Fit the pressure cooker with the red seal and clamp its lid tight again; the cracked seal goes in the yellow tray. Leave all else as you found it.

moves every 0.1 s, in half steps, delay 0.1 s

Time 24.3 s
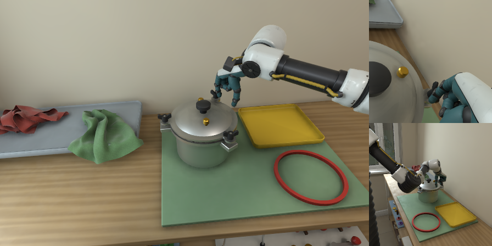C538 R528596401500600500446500584033t515513624i516579626m506544574r490540566l478539560e596552321

R497498538i499500500
R480498532
R468498524i499503500
R459498507i499504500
R459496493
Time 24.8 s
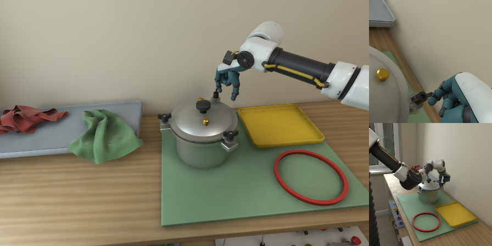C538 R526596409500600500446500584032t515513624i515577625m506544574r490540566l478539560e585553323

R466494478i500504500
R477494474t500505500i500496500
R490500498i501499500
R500504529t500505500i501500500
R503502533t500504500
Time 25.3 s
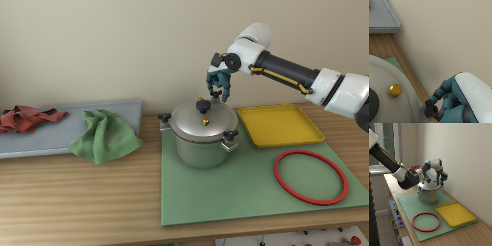C538 R520596408500600500446500584029t515517624i515579625m506544574r490540566l478539560e580555322

R502502517t500504500
Rt500501500i500496500r500500499l501500499
Rt500505499i500490500m500500498r500500497l501500498
Rt500503500i500490500m500500501r500500499l501500500
Rt500503500i500496500m500500501r500500501l500500501
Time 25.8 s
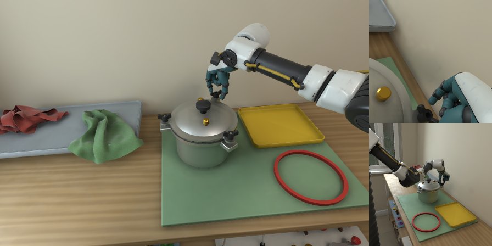C538 R520597411500600500446500584020t515523624i515573625m506544573r490540565l479539559e578554323

Rt500498500l500500501
Rt500504499i500495499m500500499r500501500
Rt500501500i500497500m501500500
Rt500503500i500497500m500500499r500500499
Rt500499501i500500501m500500501r500500501
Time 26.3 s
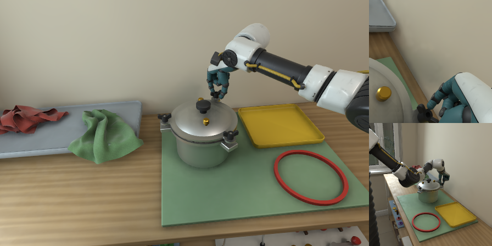C538 R520597411500600500446500584016t515525624i515569625m506543574r490540566l479539560e578554323

Rt500503500i500496500m499500500r500499500
Rt500499500i499500500m500500501
Rt500504500i500495500
Ri500496500
Ri500495500
Rt499504500
Rt499504500i500500499
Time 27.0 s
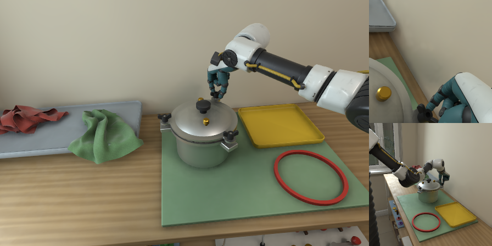C538 R520597411500600500446500584010t515529624i515565626m506543574r490540566l479539560e578554323

Ri500501500
Rt500501499i500496499
Rt501504498i501491498m500500498r500501499l500500498
Rt501509497i502486496m500500497r500500497l501500497
Rt501510497i502485496m500500497r500500497
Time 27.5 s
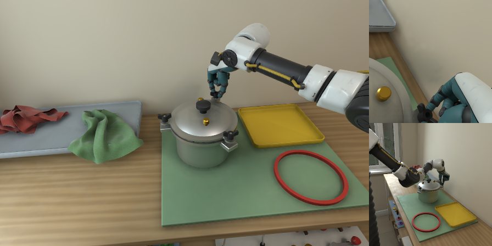C538 R520597411500600500446500584004t515534623i515563625m506544573r490540565l479539559e578554323

R501496496m500500497r500500497l501501497
Rm500500497r500500497
Rt501509497m500500497r500500497l500500498
Rm500500497r500500497l500500498
Rm500500497l500500498
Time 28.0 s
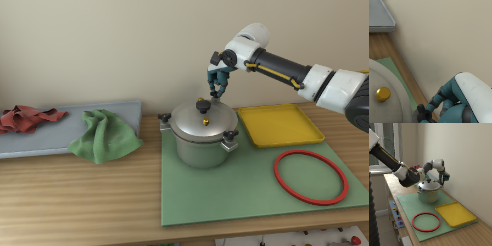C538 R520597411500600500446500584003t515535623i515562625m507544568r490540560l479540554e578554323

Rm500500497r500501497l500501498
hold
Rm500500497l500501498
R501492496
R499484496m500501498r499501499l500501499
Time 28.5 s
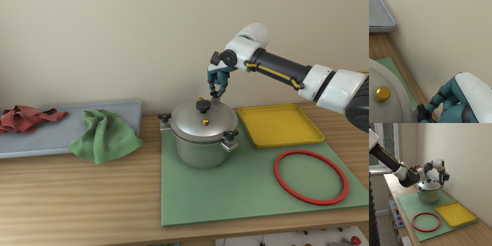C538 R520597411500600500446500584003t515535623i515562625m507544564r490541557l478541551e578554323

R498476498
R501472496
R501470496r500502499
R500468498
R498470500
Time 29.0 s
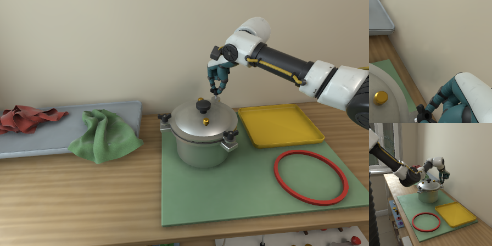C538 R520593411500600500446500584004t515534623i515561625m507545563r490542556l478542551e579553325

hold
hold
R501496496
hold
R502496492
R510496476500502500500
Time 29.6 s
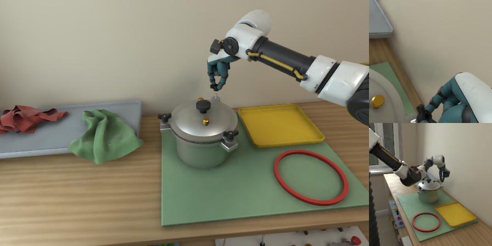C538 R520590411500600500446500584004t515534623i515561625m507545563r490543556l478542551e580552325

R519496453500504500500
R532498423500508500500
R540500403500510500500
R546500387500510500500
R547502383500510500500
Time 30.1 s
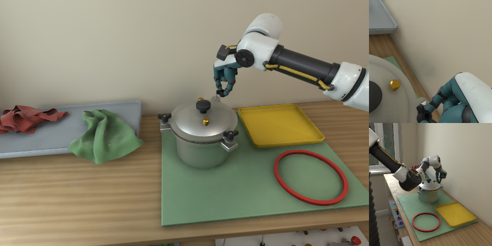C538 R527590394500600501451499587004t515534623i515561625m507545563r490543556l478542551e600552319

R544514385498512500500
R543534391498512500500
R539554398498512502500
R539570402498512500500
R536580412498512500500
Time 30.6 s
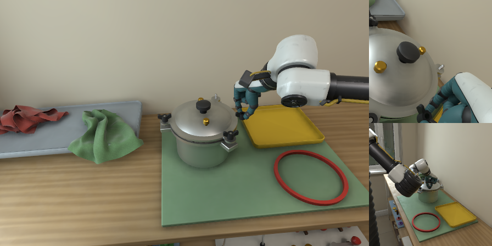C538 R537599369500600501460499591004t515534623i515561625m507545563r490543556l478542551e619549308

R532588423498512500500
R524596440500510500500
R516600455500510500500
R511592468500508500500
R507574479500506500500
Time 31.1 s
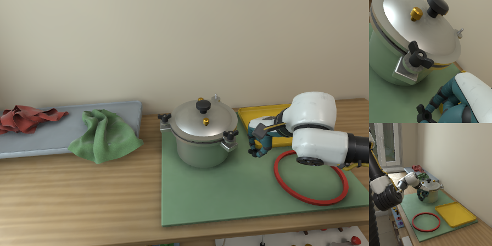C538 R543621355500600500468500595004t515534623i515561625m507545563r490543556l478542551e616563285

R503554488
R499540494500502500500
R497532495
R498530498
R498520500
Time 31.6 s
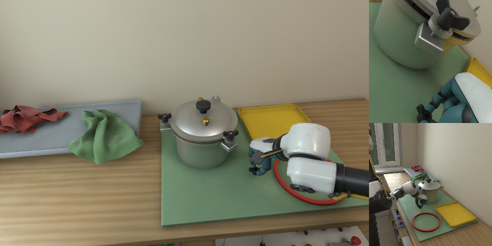C538 R544632354500600500469500595004t515534623i515561625m507545563r490543556l478542551e612567279

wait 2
Rt501507498i502491497
Rt500502499i500497499
Rt500499500i500501500
Rt500497500i500503500
Rt500495500i500505500
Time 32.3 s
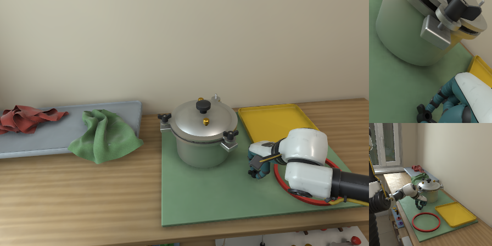C538 R544633354500600500469500595006t515532623i515563625m507545563r490543556l478542551e611568279

Rt500491501i500508500m500500502r500498504l500498504
Rt500493501m500499507r500499504l500499503
Rm499499509r500498507l501498506
Rr500500504
Rm500500505r500500503l500500503
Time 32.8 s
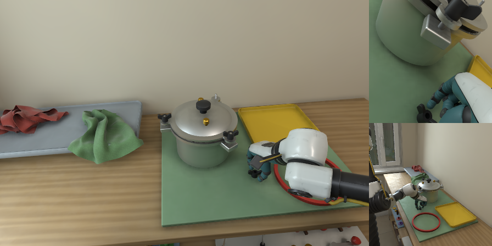C538 R544633354500600500469500595018t515524624i516571625m506544572r490541563l479539557e611568279

Rm500500502r500500502l500500502
Rm500500502r500500502l500500502
hold
Rr500499501
R498486500r500499501
R497464497
R494440501500498498500t500504500i500496500r500500501
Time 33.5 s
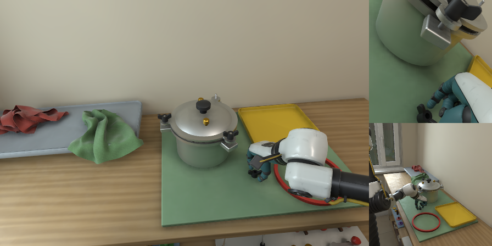C538 R544632354500600500469500595018t515524624i516571625m506543574r490540565l479539559e612567279

R488422508500494498500
R484406515500490500500i500496500
R479394520500486500500t500503500i500496500
R471388526500484500500i500496499r500500499
R463388535500482500500i500498500r500499500
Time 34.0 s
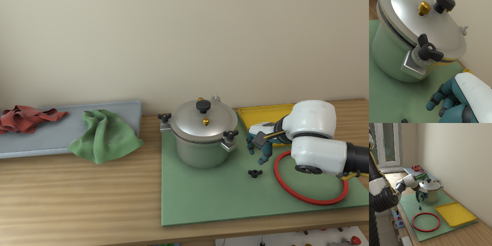C538 R541610357500600501461499592010t515529624i516565625m506543574r490540566l479539559e620558293

R451396542498482500500t500503499i500496499r500500499
R440406546498482500500t500499500i499502500r500500501
R427418549500482498500t500504499i500496499m500500499r500500499
R416426553500482500500t499497501i499503501m500501500r500500501
R408434555500482500500t500503500i500497500m500500499r500500499
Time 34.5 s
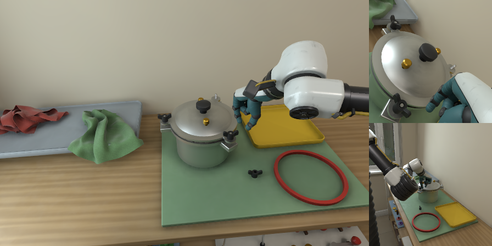C538 R527589368500600500448500586007t515531623i516563625m506544574r490540566l479539559e611553311

R401442556500482500500t501508498i501492498m500500497r500500497l500500497
R396454550502482500500t500500501i499500500m500500501r500500501l501500500
R387468544502482500500i499503501r500500501l500500501
R384488531502482500500m500500502
R381504518500480500500t500498500l500500501
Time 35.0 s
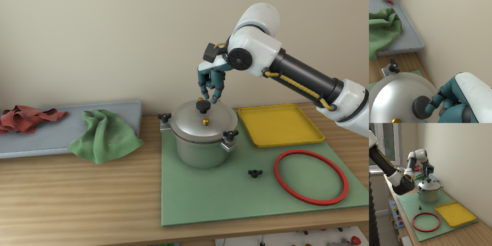C538 R505580379500600500438500578007t515531625i515563625m506544574r490540566l479539559e574563313

R388520507502482500500i500501500
R395528503502484500500
R414530501502488500500
R434524502502490500500
R459518501502494500500
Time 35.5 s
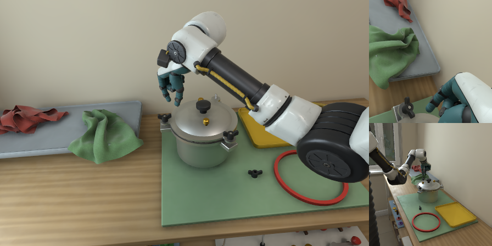C538 R481585382500600499428501569009t515530624i515564625m506544574r490540566l479539560e549561309

R480508499502496500500
hold
hold
hold
hold
hold
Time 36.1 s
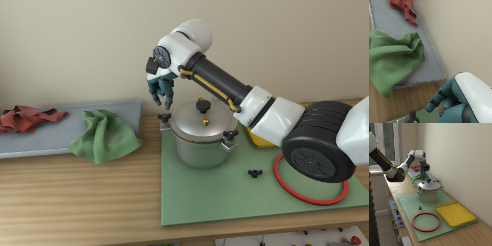C538 R477587382500600500426500567009t515530624i515564625m506544574r490540566l479539560e546560309

R503496497
hold
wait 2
R500514498
R500532500
R500542500
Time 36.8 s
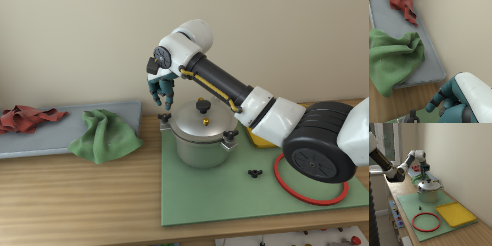C538 R477590382500600500426500567009t515530624i515564625m506544574r490540566l479539560e547561308

R500536500
R500530498
R500526498500492500500
R501518496500460500500
R500506498500424500500
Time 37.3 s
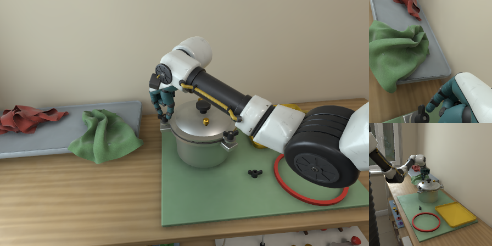C538 R477598382500600500421501561009t515530624i515564625m506544574r490540566l479539560e548561309

R500496498500400500500
R500492498500394502500
R500492498500398502500t497500500
R499492494500410502500
R500492492500440502500i501497499
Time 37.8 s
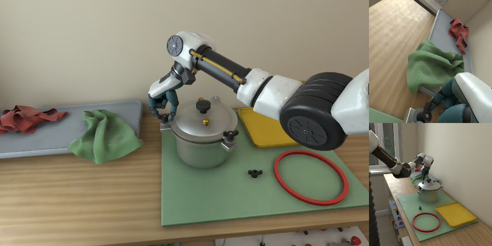C538 R477599383501600500400501494011t522529625i515567626m506544574r490540566l479539560e544548322

Rt491500499i501496499
Rt493501499
R502494498
Rt499501500
Rt502505499i500496499m500500498r500500499l500500499
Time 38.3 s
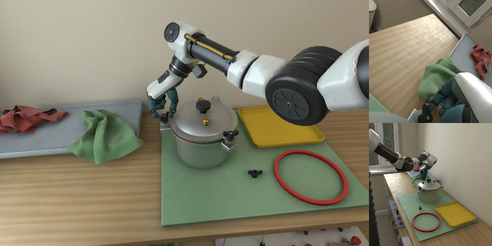C538 R477598382500600500403500476009t512529624i516563625m506544574r490540566l479539560e542544324

R500496498500518500500t503504499i500497499m500500497r500500497l500500497
R500496498500548500500m500500497
R503496497500578500500t500503500m500500497r500500497
R503496497502592500500m500500497r500501498l500501498
R501494496502596500500t500501500i500498500r500501498
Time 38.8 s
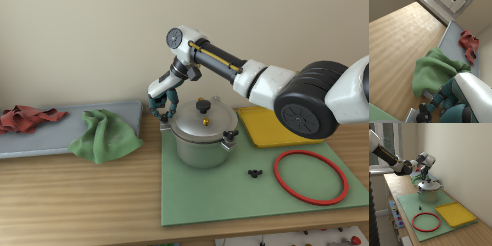C538 R477598383500600500401500517006t514532624i516562625m507544570r490540562l479539557e549555317

R499496496500596500500t500501500
R499496496500596500500t501501500
R501496496500596500500i500499500
R503496495502580498500t501501500
R505494489500548498500i500500499
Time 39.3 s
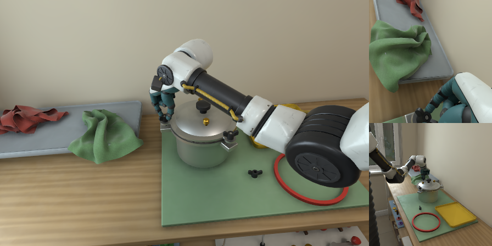C538 R477598382499600500435500576006t514532624i515562625m507544569r490541561l478540555e545562305

R506492483t500498500i500502500
R507492479t500495500i500503500
R504494472500500500500t500489500i500507500m500500501r500500501l500500501
R496496464t500484500i500514499m500500502r500500502l500500502
R491498459t501486500i501512498r500499503
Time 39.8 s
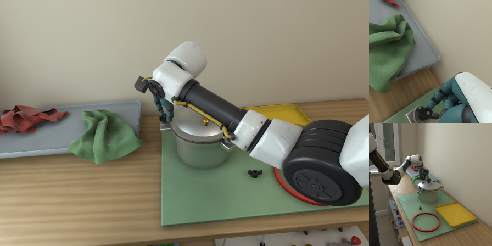C538 R478597378500600500446500584023t514522624i514577626m507544570r490541562l478540556e545565300

R496498456i501509499m500500504r500499503l500500502
R509498461i500501500r500500502
R524498468i500497501m500500503r500500502
R535496481l501499502
R540498497i500494500
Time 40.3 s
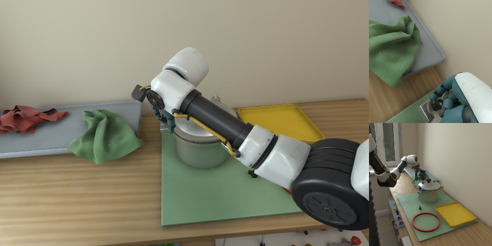C538 R480597370500600500446500584035t515513624i515584625m507544574r490540566l478540559e548568295

R539498511i500494500l500499501
R531496525
R519494535
R505494540i499500500
R490496537
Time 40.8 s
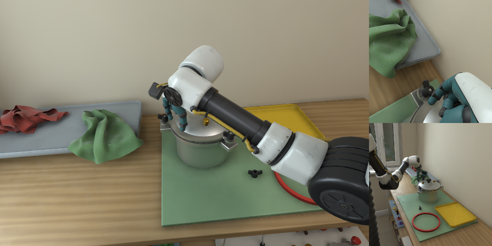C538 R486597375500600500446500584032t515513624i516577625m507544574r490540566l478539560e553568300

R475496527i499503500
R464496514
R457496499i499504500
R461498483i500504500
R470496471
